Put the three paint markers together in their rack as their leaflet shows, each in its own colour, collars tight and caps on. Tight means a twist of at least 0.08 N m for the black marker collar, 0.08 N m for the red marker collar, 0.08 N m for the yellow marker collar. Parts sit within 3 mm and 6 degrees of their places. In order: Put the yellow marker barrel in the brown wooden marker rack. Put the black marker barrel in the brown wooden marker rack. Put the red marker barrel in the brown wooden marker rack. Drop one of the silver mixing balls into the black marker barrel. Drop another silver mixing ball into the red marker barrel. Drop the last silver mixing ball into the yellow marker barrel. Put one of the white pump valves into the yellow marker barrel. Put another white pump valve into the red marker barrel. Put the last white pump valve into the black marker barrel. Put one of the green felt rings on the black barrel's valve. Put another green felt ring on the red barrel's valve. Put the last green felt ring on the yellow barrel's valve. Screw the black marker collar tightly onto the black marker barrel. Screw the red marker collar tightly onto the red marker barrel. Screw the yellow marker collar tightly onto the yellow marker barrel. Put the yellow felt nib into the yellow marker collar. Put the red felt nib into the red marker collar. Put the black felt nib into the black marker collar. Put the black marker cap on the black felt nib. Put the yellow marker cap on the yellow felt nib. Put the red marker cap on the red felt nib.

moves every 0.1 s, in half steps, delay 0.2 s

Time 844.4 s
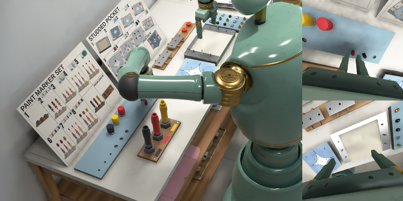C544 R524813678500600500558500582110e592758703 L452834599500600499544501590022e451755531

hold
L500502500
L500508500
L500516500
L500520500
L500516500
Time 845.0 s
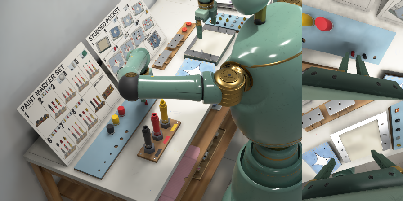C544 R524813678500600500558500582110e592758703 L452836600501600499544501590022e451756532

L501510498
hold
hold
hold
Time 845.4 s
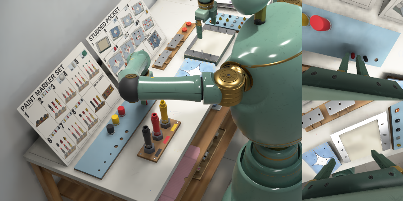C544 R524813678500600500558500582110e592758703 L452839599500600499544501590022e451757532

L500500500500500500478
hold
hold
hold
hold
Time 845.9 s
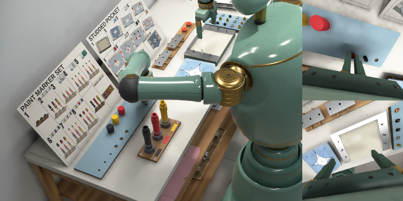C544 R524813678500600500558500582110e592758703 L452839599501600499544501590010e451757532

hold
L502492501
L502484501
L500472500
L498460499
L500446500
L501434498
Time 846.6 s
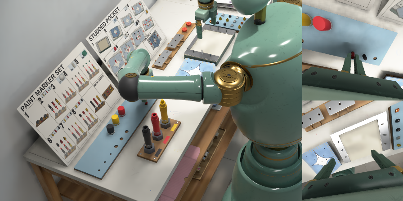C544 R524813678500600500558500582110e592758703 L452835600500600499544501590010e451754531

L501426498
L502418497
L504416493
L505418487
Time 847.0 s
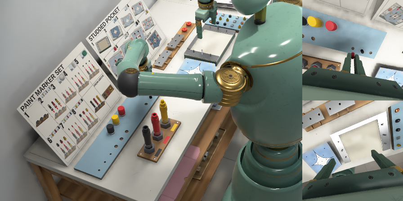C544 R524813678500600500558500582110e592758703 L452820599500600499544500590010e452745529

L509426473
L513436457
L517454438
L520472424
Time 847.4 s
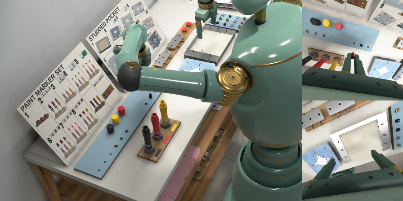C544 R524813678500600500558500582110e592758703 L453803595500600500544500590010e455736521

L520488420
L521496418
L521500418
L521500418
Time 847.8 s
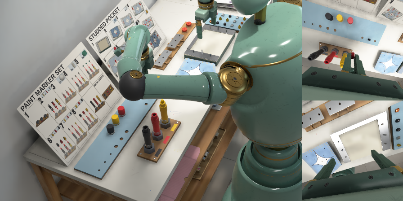C544 R524813678500600500558500582110e592758703 L457797579500600500544500590010e458736504

L521500418
L521504422
L517512434
L511520449
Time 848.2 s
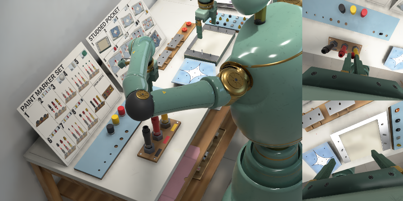C544 R524813678500600500558500582110e593758703 L462797561500600500544500590010e464742486

L506526469
L503526486
L502522497
L500516500
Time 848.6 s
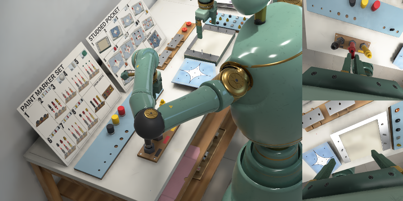C544 R524813678500600500558500582110e593758703 L464802552501600499544500590010e468747480

hold
hold
hold
hold
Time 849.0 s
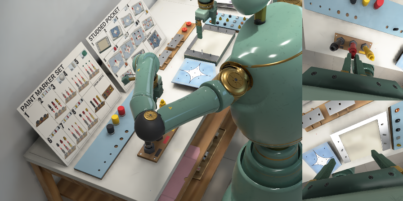C544 R524813678500600500558500582110e592758703 L463804552501600499544501590010e468748480

hold
L503500499
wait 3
L501502498
L503504499
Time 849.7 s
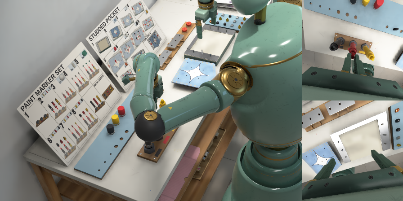C544 R524813678500600500558500582110e592758703 L464804552501600499544501590010e468748480

L503504499
L500504500
L500504500
L501504498
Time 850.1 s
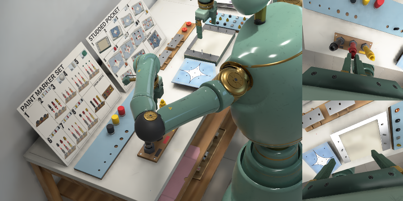C544 R524813678500600500558500582110e592758703 L464806552500600499544501590010e468749479

L503504499
L503504499
hold
L500504500
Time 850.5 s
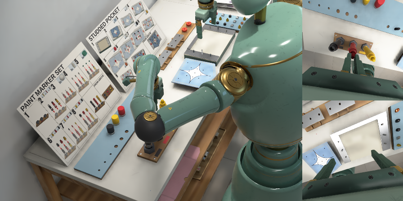C544 R524813678500600500558500582110e592758703 L464807552500600499544501590010e468749479

L500504500
hold
hold
L503502499
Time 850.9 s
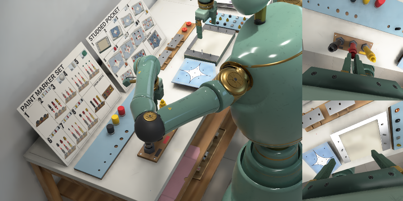C544 R524813678500600500558500582110e592758703 L464807552501600499544501590010e467749479

L502506501
L500508500
L500508500
L501506498
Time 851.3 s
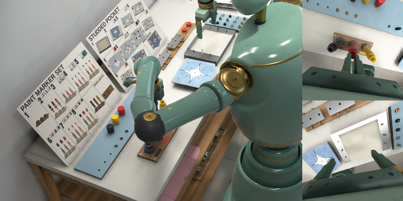C544 R524813678500600500558500582110e592758703 L464809552501600499544501590010e467749480

L503506499
L502508501
L500510500
L501512498
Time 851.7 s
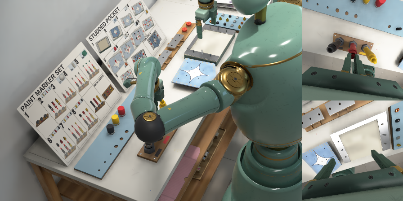C544 R524813678500600500558500582110e592758702 L464809552500600499544501590010e467750480

hold
hold
hold
hold
hold
